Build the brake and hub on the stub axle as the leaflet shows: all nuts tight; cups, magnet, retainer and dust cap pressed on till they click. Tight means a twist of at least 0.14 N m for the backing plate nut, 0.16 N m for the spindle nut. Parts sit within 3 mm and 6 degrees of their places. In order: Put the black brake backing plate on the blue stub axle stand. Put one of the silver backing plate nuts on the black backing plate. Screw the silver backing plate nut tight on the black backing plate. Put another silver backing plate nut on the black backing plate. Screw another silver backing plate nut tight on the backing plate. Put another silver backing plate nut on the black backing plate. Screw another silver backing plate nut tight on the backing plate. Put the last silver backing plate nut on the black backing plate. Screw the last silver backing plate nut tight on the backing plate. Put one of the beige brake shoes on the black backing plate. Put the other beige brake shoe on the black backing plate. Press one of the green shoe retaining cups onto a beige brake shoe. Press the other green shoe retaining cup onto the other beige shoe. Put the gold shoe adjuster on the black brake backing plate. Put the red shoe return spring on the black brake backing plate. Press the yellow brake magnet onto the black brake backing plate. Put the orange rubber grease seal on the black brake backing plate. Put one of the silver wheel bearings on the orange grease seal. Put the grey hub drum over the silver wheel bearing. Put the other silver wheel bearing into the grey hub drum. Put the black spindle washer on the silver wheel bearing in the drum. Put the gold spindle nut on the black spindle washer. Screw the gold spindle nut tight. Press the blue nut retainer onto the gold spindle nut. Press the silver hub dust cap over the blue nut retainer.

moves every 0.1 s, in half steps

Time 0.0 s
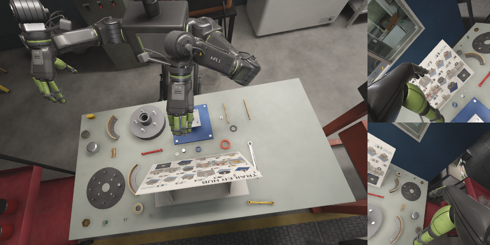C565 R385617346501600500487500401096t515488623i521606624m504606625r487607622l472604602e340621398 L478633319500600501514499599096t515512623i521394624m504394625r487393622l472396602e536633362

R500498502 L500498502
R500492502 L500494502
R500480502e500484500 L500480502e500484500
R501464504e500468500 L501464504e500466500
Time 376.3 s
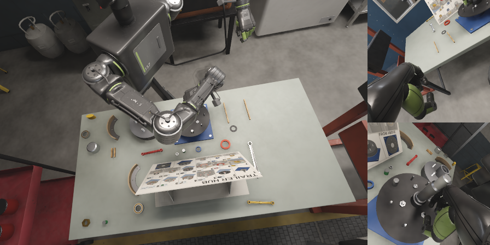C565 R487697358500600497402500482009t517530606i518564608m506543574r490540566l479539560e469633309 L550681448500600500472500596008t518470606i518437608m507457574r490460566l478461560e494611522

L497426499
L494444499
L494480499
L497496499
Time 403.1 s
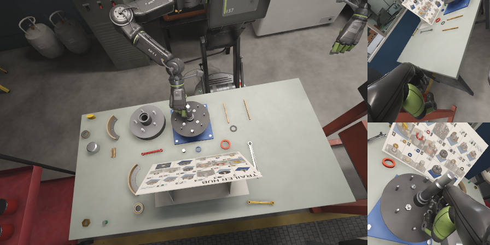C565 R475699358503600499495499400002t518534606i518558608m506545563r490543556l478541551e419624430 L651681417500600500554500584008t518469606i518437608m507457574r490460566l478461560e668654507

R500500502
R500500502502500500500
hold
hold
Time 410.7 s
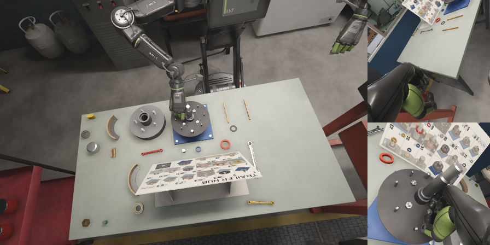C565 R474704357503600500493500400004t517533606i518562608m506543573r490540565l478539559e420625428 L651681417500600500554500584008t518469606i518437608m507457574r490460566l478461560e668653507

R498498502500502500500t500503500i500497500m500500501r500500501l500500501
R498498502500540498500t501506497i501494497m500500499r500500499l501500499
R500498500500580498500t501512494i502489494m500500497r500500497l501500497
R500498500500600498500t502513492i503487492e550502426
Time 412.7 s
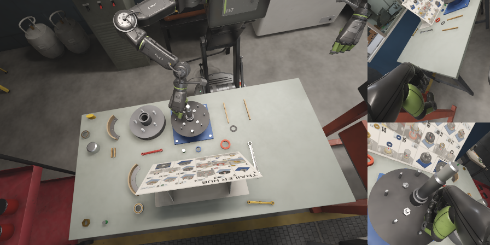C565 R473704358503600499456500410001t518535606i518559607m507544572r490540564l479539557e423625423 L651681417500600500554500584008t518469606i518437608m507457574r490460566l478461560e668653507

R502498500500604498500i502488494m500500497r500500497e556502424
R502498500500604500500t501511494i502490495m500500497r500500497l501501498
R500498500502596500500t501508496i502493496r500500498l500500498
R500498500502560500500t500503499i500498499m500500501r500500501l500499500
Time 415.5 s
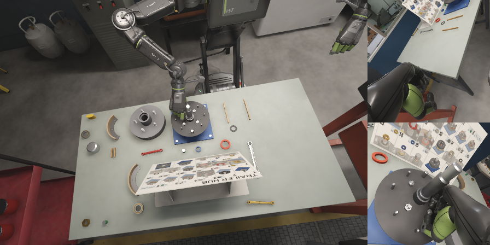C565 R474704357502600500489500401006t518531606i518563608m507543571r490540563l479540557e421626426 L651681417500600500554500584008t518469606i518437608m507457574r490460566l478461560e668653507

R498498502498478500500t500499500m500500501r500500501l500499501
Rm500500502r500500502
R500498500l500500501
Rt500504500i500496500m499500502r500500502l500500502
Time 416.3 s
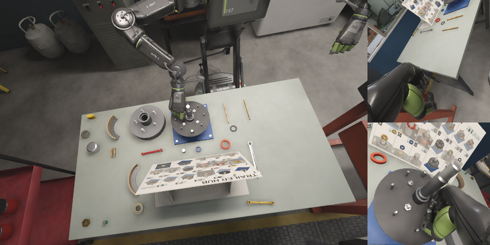C565 R474704358503600499474500403001t518535606i518559607m506543573r490540565l479539559e421626426 L651681417500600500554500584008t518469606i518437608m507457574r490460566l478461560e668654507

R500498500500600500500t501512493i502488493
R500498500500604498500t501512494m500500497r500500497e556502424
R500498500500604498500t501510495i502490495m500500497r500500497l501501498
R500498500502596500500t500507497i501493497r500500498
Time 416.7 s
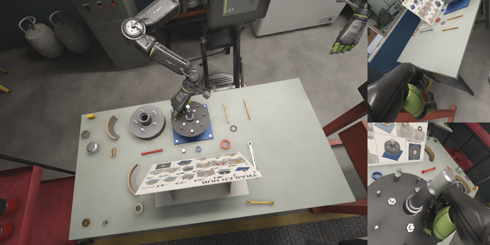C565 R474703358502600497415500448001t518535606i518559607m506543569r490540561l479540555e432626412 L651681417500600500554500584008t518469606i518437608m507457574r490460566l478461560e668653507

R500498500502558500500t500503499i500498499m500500501r500500501l500499500
R500498500500512500500t501499500i500501500l500499501
R498500500500462500500t501497500i500504499m500500502e480492518
R496500501500422502500t501497500l500500501
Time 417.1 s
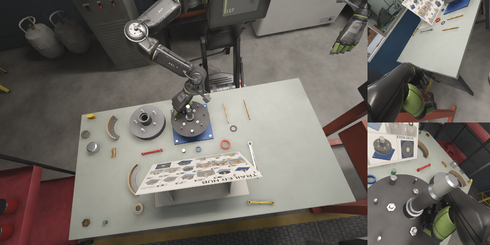C565 R474703357501600497417500445004t518533606i518561607m506543570r490540562l479539556e435627409 L651681417500600500554500584008t518469606i518437608m507457574r490460566l478461560e668653507

R496498501500402502500e444490564
R498498502500398500500
R500498502498398500500m500500501r500500501l500500501
R500500502498408500500t499503500i500497501m500500504r500500504l500500503
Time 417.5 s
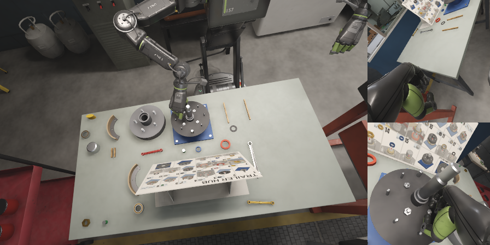C565 R474704357502600500476500403006t518532606i518563607m506543571r490540563l478539557e423626423 L651681417500600500554500584008t518469606i518437608m507457574r490460566l478461560e668653507

R500498502498440500500t500506498i500496499m500500503r500500502l500500502e477494539 Le502500500
R498498500498482500500t501514493i502488494m500501499r500501499l501501499
R498498500500536498500t503520488i504483489m500500497r500500497
R498496500500580498500t502516491i503487492m500500497r500500497l501501497
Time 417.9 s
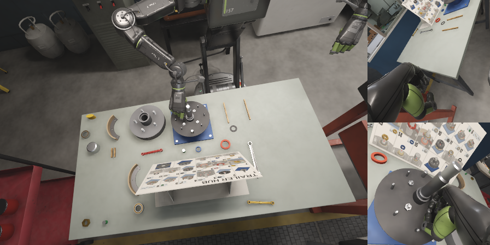C565 R474704358503600500474500403001t518535605i518560606m506543571r490540563l479540557e421626426 L651681417500600500554500584008t518469606i518437608m507457574r490460566l478461560e668653507

R500496500500600498500t501515493i502488494m500500497r500500497e549502428
R498498500500604498500t500513493i502489494m500500497r500500497l500500498
R498498500500604500500t501511493i502490494m500500497r500500497l500500498e564504425
R498498500502598500500t501508495i502493496
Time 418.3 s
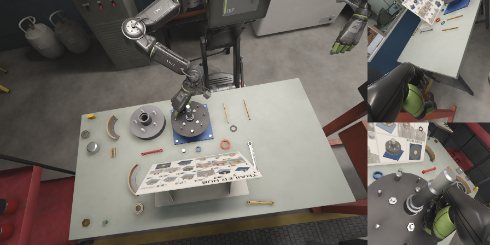C565 R474703358501600497415500447001t518536606i518560607m506543567r491540560l479540554e433626411 L651681417500600500554500584008t518469606i518437608m507457574r490460566l478461560e668653507

R498498500502560500500t500503499i500498499m500500501r500500501l500500501
R498498500500514500500t500499500i499501500
R496498501500462500500t501497501i499504500
R496500501500422500500t501497501e454490549
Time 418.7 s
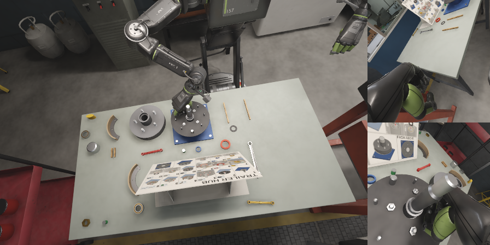C565 R474703357501600498417500444004t518533607i518562607m506543568r491540561l479540555e435627409 L651681417500600500554500584008t518469606i518437608m507457574r490460566l478461560e668653507

R496500501500404500500i500502500
R498498502498398502500t500499500
R500500502498398502500e448494574 Le500502500
R500500502500406500500t499501499i500496501m500500506r499500505l500499504
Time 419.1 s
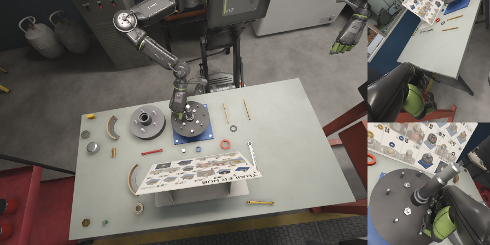C565 R474704357502600500476500403006t518532607i518563607m506543569r491540561l479540555e423626423 L651681417500600500554500584008t518469606i518437608m507457574r490460566l478461560e668653507

R500498500498440500500t500506497i501496499m500500505r499500504
R498498500498482498500t501514494i502490495m500500501r500501501l500500501
R500498502500536498500t502519490i503485491m500500497r500500497l501500497
R498498500500580498500t502516492i502489493r500500497l501501497e533502448
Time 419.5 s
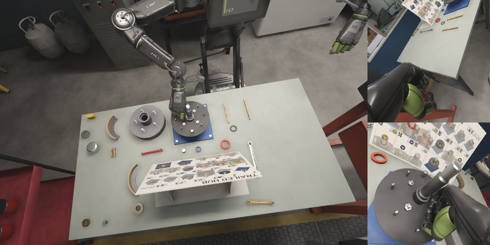C565 R474704358503600499474500403001t518535606i519559607m506543571r490540563l479540557e421626426 L651681417500600500554500584008t518469606i518437608m507457574r490460566l478461560e668653507

R500498500500600498500t501513493i501490494m500500497r500500497l501501498
R498498500500606500500t501512494i501491495m500500497r500500497l501501498
R498500500502606500500t501510494i502492495m500500497l500500498e564504423
R498500500502598500500t501507496i501494497r500500498l500500499
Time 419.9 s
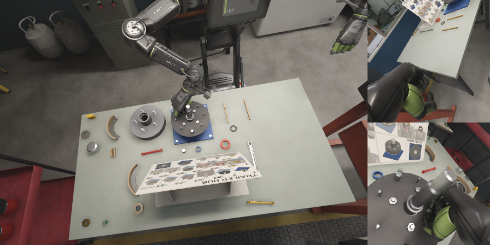C565 R474703358501600497415500448001t517536606i518560607m506543567r490540560l479540554e433627411 L651681417500600500554500584008t518469606i518437608m507457574r490460566l478461560e668653507

R498498502500560500500t500503499i500498499m500500501r500500501l500500501
R498498502500514500500t501499500i500501500m500500502
R496500500500462500500t501496501i500503500
R496500500500422500500e454488545
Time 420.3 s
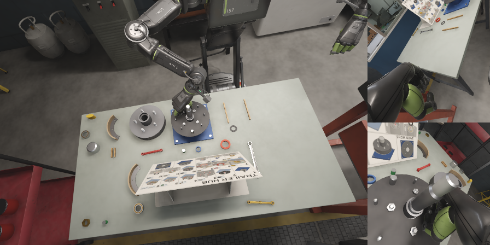C565 R474704357501600497417500445004t518533607i518561607m506543569r490540561l479540555e435628409 L651681417500600500554500584008t518469606i518437608m507457574r490460566l478461560e668653507

R496498501500402500500
R498498502500398500500t500500499
R500500502498398500500t500500499m500500501r500500501l500500501
R500500502498406500500t499500499e460494565 Le502500500
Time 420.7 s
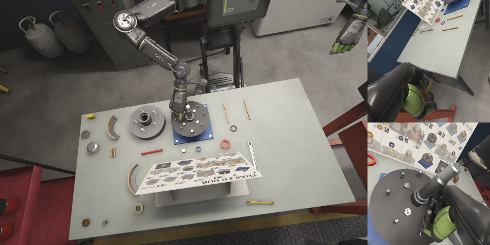C565 R474704357502600500475500403006t518532606i518563607m506543569r490540561l478540556e423626423 L651681417500600500554500584008t518469606i518437608m507457574r490460566l478461560e668653508

R498498502498440500500
R498496502498478500500m500500501r500500501
Rm500500502r500500501l501500501
Rt500499500i499501500m500500503r500500502l500500501
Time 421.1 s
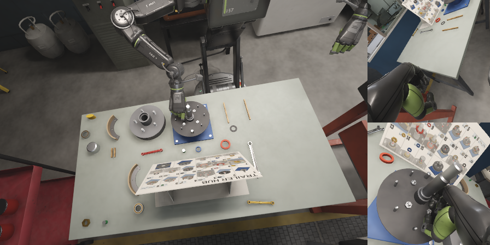C565 R474704357502600500493500400006t517532606i518563607m506543571r490540563l479540556e420625428 L651681417500600500554500584008t518469606i518437608m507457574r490460566l478461560e668653507

Rt500503501i500497501m500500504r500500504l500499503
R500498502500498500500t501505498i501495498m500500502r500500502l500499502
R500498502500504500500t500503500i500497500m500501502r500500502l501499502
R500498500500540498500t501506497i501494497m500501499r500500499l501500500
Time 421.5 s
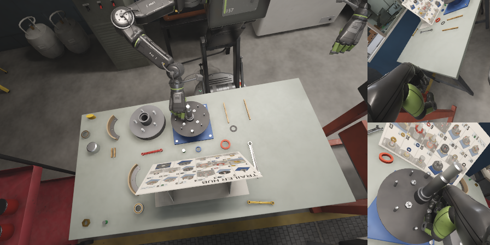C565 R474704357503600500488500401002t518534606i518560607m507543574r490540566l479539559e420625428 L651681417500600500554500584008t518469606i518437608m507457574r490460566l478461560e668653507

R500500500500580498500t501511494i502490495m500500497r500500497l500500497
R500500500500600498500t501513493i502489493l500500497e549502428
R500500500502604500500i502489494m500500497r500500497
R500498500502604500500t501511495i502490495m500500497r500500497l501501498
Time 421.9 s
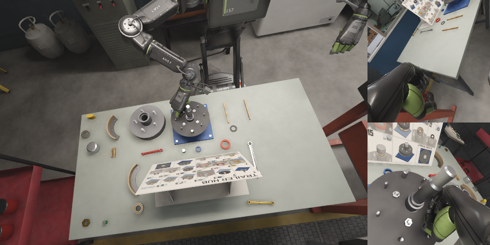C565 R474703358502600498426500433001t517535606i518559607m507544570r490540562l479539556e429626415 L651681417500600500554500584008t518469606i518437608m507457574r490460566l478461560e668653507

R500500502500596500500t501508497i501493497r500500498l501500498e558506437
R500500500500558500500t500503499i500498499m500500501r500500501l500499500
R500500500502512500500t500499500i500501500l500499502
R498500500500462500500t501496500i500503499m500500502l500500501
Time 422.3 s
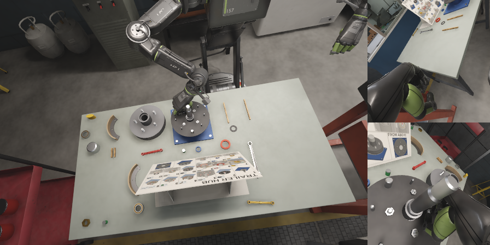C565 R474703357501600497410500457002t517534606i518560607m507543570r491540562l479539556e437627407 L651681417500600500554500584008t518469606i518437608m507457574r490460566l478461560e668653507

R496500500500422500500
R496498501500404502500
R498498504500398502500t500499500i500501501m500500501r500500501l500500501e442492573
R500498502498398500500i500501501m500500502r500500502l500500502 Le500502498
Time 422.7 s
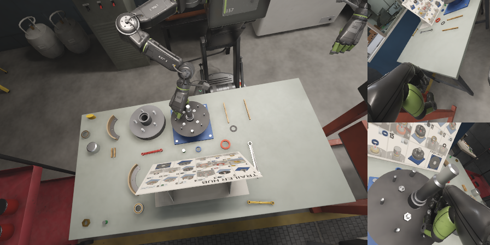C565 R474704357502600499459500409006t518531606i518562607m507543571r491540563l479539557e426626419 L651681417500600500554500584008t518469606i518437608m507457574r490460566l478461560e668653508

R500498500498406500500t500503500i500497501m500500503r500500504l500500503
R500498502498440500500t500506498i500495498m500500501r499501502
R500496502498482498500t501514494i502488494m500500498r499501498l500500499
R500498500500536498500t503520489i504483489m500500497r500500497l501500497e513494477
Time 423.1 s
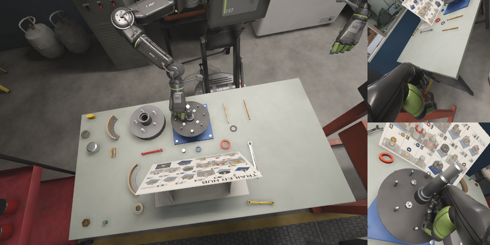C565 R474704357503600500488500401001t518535605i518559607m507543572r490541564l478539558e420626428 L651681417500600500554500584008t518469606i518437608m507457574r490460566l478461560e668653507

R500498500500580498500t502515492i503487492m500500497r500500497
R498498500500598500500t501512494i502489494m500500497r500500497l501501498
R498500500500604500500t501511494i502490494m500500497l501501498e558506423
R498500500500606500500t501509495i502491495m500500497r500500497l500500498
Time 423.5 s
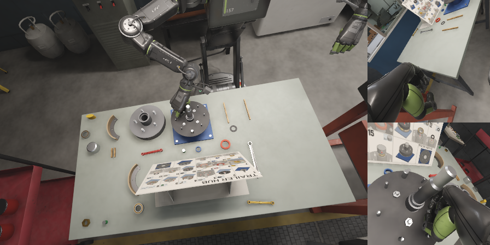C565 R474703358502600497426500433001t518535606i518559607m507543568r490540561l479540555e429626415 L651681417500600500554500584008t518469606i518437608m507457574r490460566l478461560e668653507

R498500502500598500500t501507497i501494497l500500499e558506437
R498500502500560500500t500502499i500498499m500500501r500500501
R498500500502512500500t500499500i500501500m500500502l500500501
R498500500502460500500t500497500i499503500
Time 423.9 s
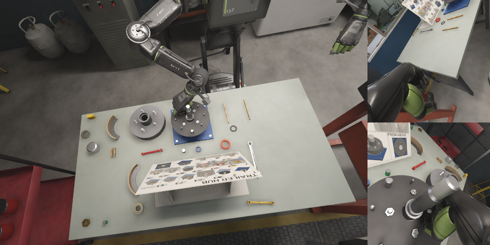C565 R474703357501600497410499457002t517534606i518560607m507543568r490540561l478540555e437627407 L651681417500600500554500584008t518469606i518437608m507457574r490460566l478461560e668653507

R496500501500422500500
R496498501500404500500i500502500e443490565
R498498502498398500500i500501500
R500498502498398500500
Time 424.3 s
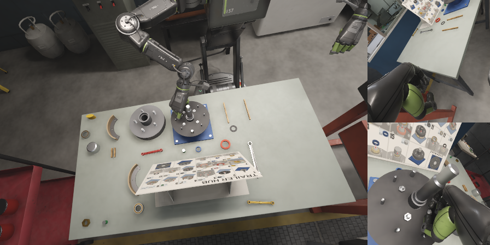C565 R474704357502600499459500409006t518532606i518562607m507543569r490540561l478540555e426626419 L651681417500600500554500584008t518469606i518437608m507457574r490460566l478461560e668653507

R500498502498406500500i500499501m499500506r500500505l501499505e460494565 Le500500502
R500498500498440500500t501505498i501495498m499500505r500500504l501499504
R498498500498482500500t501513494i502489494m500500501r500501500l500500501
R500498502500536498500t500502501i500498501m500501501r500500501l500500501
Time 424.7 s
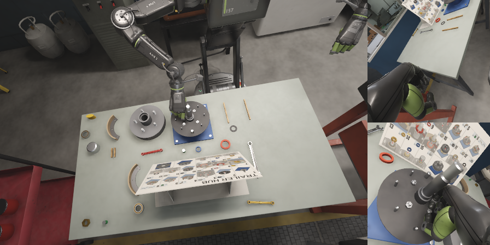C565 R474704357503600500489500401001t518534605i519559606m506543572r490541564l479539558e420625428 L651681417500600500554500584008t518469606i518437608m507457574r490460566l478461560e668653507

R498498500500580498500t500504499i500496499m500501500r499500500l500501500
R498498500500600498500t501510495i502491495m500500498r500500498l500501498e547504429
R500500502500604498500t501512494i502490494m500500497l501500497
R500500502502604500500t501509495i502492495m500500497r500500497l501500498e564506421
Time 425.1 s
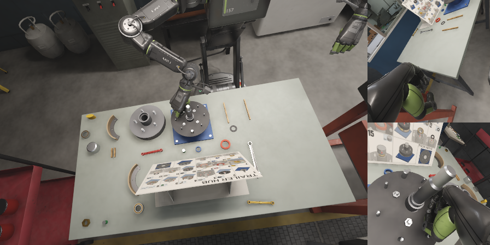C565 R474704358503600497426500433001t518535606i519559607m506544570r490540562l479540556e429627416 L651681417500600500554500584008t518469606i518437608m507457574r490460566l478461560e668653507

R500500502502598500500t501507497i501493497l500501499
R500500502502560500500t500502499i500497499m500500501r500500501l500501500
R500500500500514500500t500499500i500501500l500500501
R498500500500462500500t500496502i500503500
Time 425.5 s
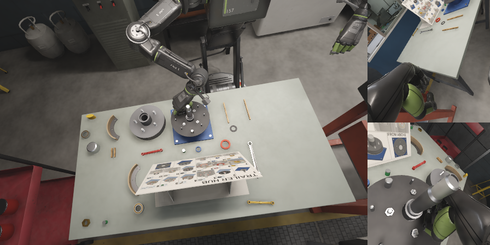C565 R474704357501600497409500458002t517534606i519560607m506544571r490540563l479540556e437628407 L651681417500600500554500584008t518469606i518437608m507457574r490460566l478461560e668653507

R496500501500422500500i500503500e454488545
R496498501500402502500t500498500
R500498502498398502500i499502500m500500501r500500501l500500501
R500498502498398500500m500500502
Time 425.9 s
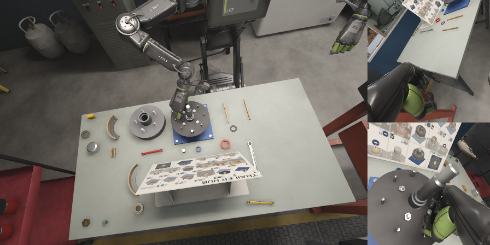C565 R474704357502600499459500409006t518532606i518563607m506544571r490540563l478540557e426626419 L651681417500600500554500584008t518469606i518437608m507457574r490460566l478461560e668653508

R498498500500406500500t500499500r500500501e460492565 Le502500500
R498498500498442500500r500500501l500499501
Rm500500501r500500501
R500496502498496498500m500500501r500500502
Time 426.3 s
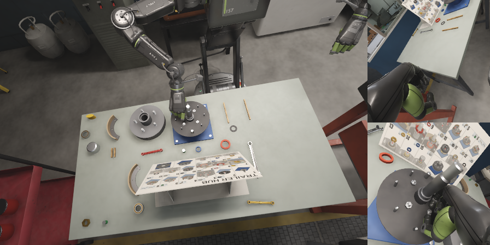C565 R474704357503600500493500400007t518531606i518563607m506544573r490540565l478539558e420625428 L651681417500600500554500584008t518469606i518437608m507457574r490460566l478461560e669653507

Rm500500501l501500501
R500498502500500500500m500500501
hold
Rt500504500i501496500
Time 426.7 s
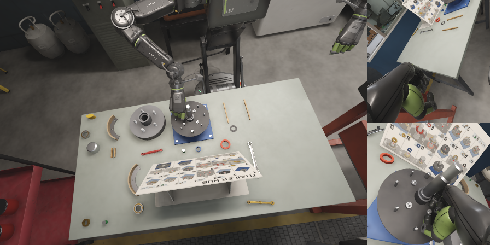C565 R474704357503600500493500400007t518531606i518563607m506543574r490540566l479539559e420625428 L651681417500600500554500584008t518469606i518437608m507457574r490460566l478461560e669653507

R498498502500498500500t501506498i501494498m500500499r500500499
R498500502500504500500t500503500i500497500m500500501r499500500
R498500502500540500500t501506497i501494497m500500499r500500499l500500499
R500498500502580498500t501512493i502489494m500500497r500500497l500500497
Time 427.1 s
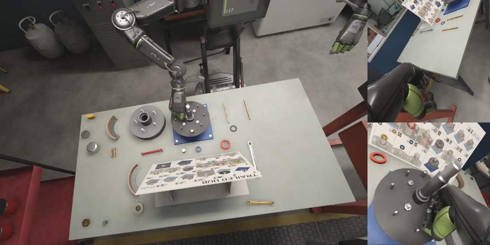C565 R474704358503600499474500403001t518535606i518559607m506543573r490540565l479539559e421626426 L651681417500600500554500584008t518469606i518437608m507457574r490460566l478461560e669653507

R500498500500600498500t502514492i503487492e550502426
R500498500500604500500t501513493i503487493m500500497r500500497l501501497 Le498504498
R502498500500604500500t500512494i501489494m500500497r500500497l501501498
R502498500502596500500t501509496i498493496r500500498e558508437
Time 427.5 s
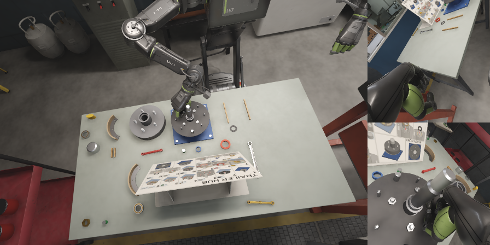C565 R474703358502600496415500448001t517535606i521558607m506543569r490540561l479540555e432627412 L651681417500600500554500584008t518469606i518437608m507457574r490460566l478461560e668653507

R500500500502558500500t502503498i497497498m500500501r500500501l500499501
R498500504502512500500t502499500i501501500
R498500502500460500500t502496500i501503500
R498500500500420500500
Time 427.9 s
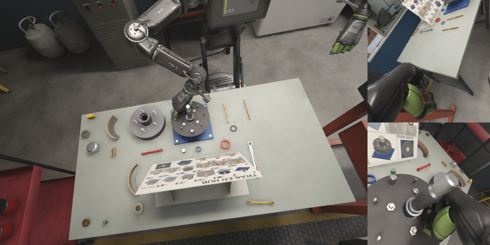C565 R474704357501600498417500445004t518532606i521560607m506543570r490540563l479539556e435627409 L651681417500600500554500584008t518469606i518437608m507457574r490460566l478461560e668654507

R496500501500402500500e443490565
R498498502498398500500t499499500i498502500m500500502r500500502l500500502
R500498500498398500500i498502501m500500503
R500498502498406502500t499504501i497498501m500500503r500500503l500500503
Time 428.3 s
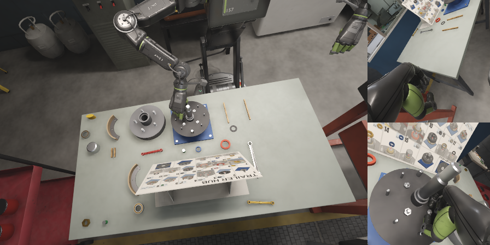C565 R474704357502600500475501403006t518531606i520563608m506543573r490540564l479539558e423626423 L651681417500600500554500584008t518469606i518437608m507457574r490460566l478461560e668653507

R500496502496438500500t500505498i499495498m500500501r500500501l500500501
R500498502498482500500t501514494i501487493m500500498r500501498l500501499
R498498502500536500500t503520488i504482488m500500497r500500497l501500497e513496477 Le502500500
R500498500500580498500t502515492i503487493m500500497r500500497l501501497
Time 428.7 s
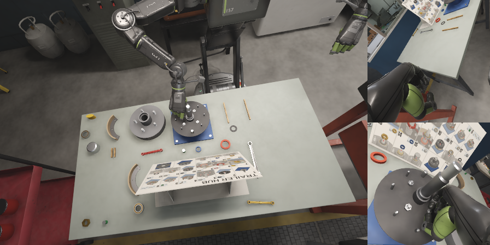C565 R474704358502600500474500404001t518535606i518559607m506543571r490540563l479539557e421626426 L651681417500600500554500584008t518469606i518437608m507457574r490460566l478461560e668653507

R500498500500600498500t501512494i502489494m500500497r500500497e547502429
R500500500500602498500t501511494i502490495m500500497r500500497l501501498
R498500500500604500500t501509495i502491495m500500497r500500497l500500498e562508427
R500500502500596500500t501506497i501494497
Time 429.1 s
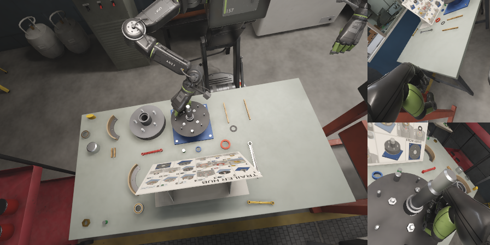C565 R474704358501600497415499448001t518535606i519559607m506543567r490540560l479540554e433627411 L651681417500600500554500584008t518469606i518437608m507457574r490460566l478461560e668653507

R500500502500558500500t500502499i500498499m500500501r500500501l500500501
R498500500502514500500t500499500i499501500m500500502
R498500500502462500500t500497500i499503500e480490518
R498498502500422500500
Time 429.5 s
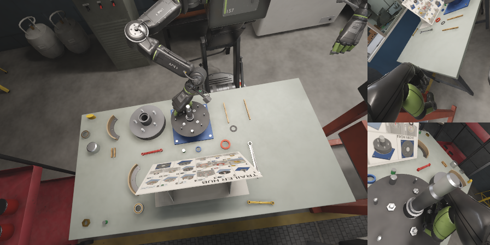C565 R474704357501600498417500445004t517533606i518561607m507543569r491540561l479540555e435627409 L651681417500600500554500584008t518469606i518437608m507457574r490460566l478461560e668653507

R496498501498402500500
R498498502498398500500t500499500i500502500m500500502r500500502l500500501e442492575
R498498502500398500500t500499500m500500503l500499502
R500498500498406502500i500499501m500500505r500500505l500499504
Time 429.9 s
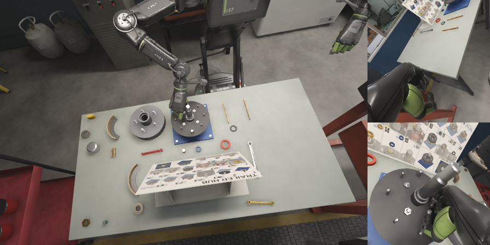C565 R474704357502600500476501403006t517531606i518563607m507543571r491540563l479540557e423626423 L651681417500600500554500584008t518469606i518437608m507457574r490460566l478461560e668653508

R500500500498440500500t501506498i501494498m500500503r499500503l500499502
R500498500498482498500t501514494i502487494m500500499r499500499l500500499
R498498502500536498500t500502500i500497499m500500501r500500501l500500501
R498498502500580498500t501508497i501493497m500500498r500500499l501500499e533500448 Le502500500
